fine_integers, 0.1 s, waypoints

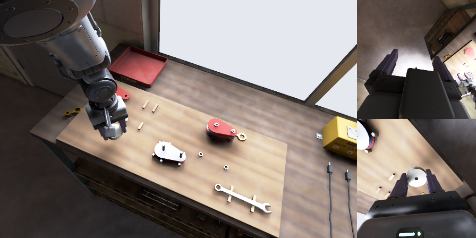R 249 -496 84, 0 0 -100, -46 89 0, 48. L 527 -7 349, 0 0 -100, 0 -100 0, 94. Camera -86 -631 632, 57 -10 -82, -5 -99 9
24863,-49570,8429,7417,-30518,55,4827,52705,-685,34943,31409,-1,2,9400

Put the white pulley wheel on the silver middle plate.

23664,-53515,9429,6213,-30785,55,4046,52700,-699,34943,31413,-34,4,9400
